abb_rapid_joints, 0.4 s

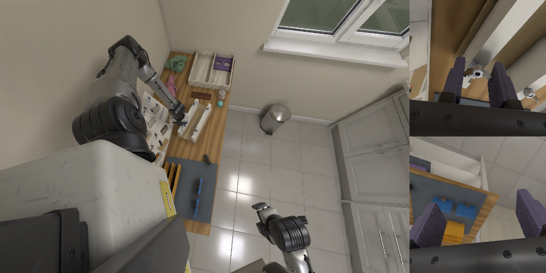R joints 49 39 -77 125 57 -96 81, 357 -130 1190, 0 0 -100, 0 -100 0, 94. L joints 15 78 -85 100 42 -29 -61, 175 502 968, 0 0 -100, 93 -37 0, 33. Torso joints 765. Base. Head 70 69. Camera 179 52 1808, 12 34 -93, 94 -34 0
T_ROB_R: MoveAbsJ [48.9,39.1,-76.6,125.5,56.6,-96.3,80.6], vmax, fine, tool0;
T_ROB_R: g_MoveTo 94.0;
T_ROB_L: MoveAbsJ [14.6,77.7,-85.4,99.6,42.3,-29.0,-61.1], vmax, fine, tool0;
T_ROB_L: g_MoveTo 33.4;
Set_torso [764.9];
Set_base [0.0,0.0,0.0];
Set_head [70.1,68.8];

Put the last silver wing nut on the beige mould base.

T_ROB_L: MoveAbsJ [14.4,76.8,-85.4,98.5,42.1,-28.7,-60.7], vmax, fine, tool0;
T_ROB_L: g_MoveTo 0.2;
Set_base [0.0,-0.1,0.0];
